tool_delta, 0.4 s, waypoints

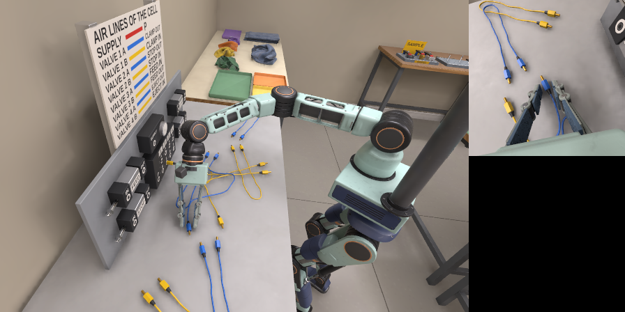R -87 667 498, -1 85 -53, -100 0 1, 27. Base. Camera 692, 5 62 78, 100 -8 0

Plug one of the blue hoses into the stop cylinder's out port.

R499499501500500500473 B500500500
